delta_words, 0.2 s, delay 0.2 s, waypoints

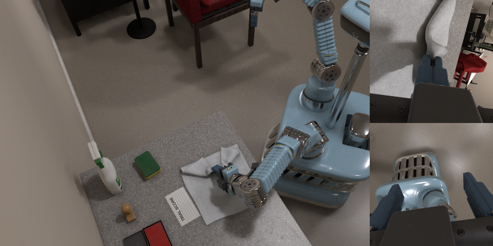R 215 1227 1364, 0 100 0, 34 0 94, 94. L -5 1241 596, -49 57 66, -22 -81 55, 5. Camera 2188, -8 84 54, 100 10 0

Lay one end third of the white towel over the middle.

R down 1 away 1 tipaway 0 L right 0 tipnear 1 tipright 1 close 1
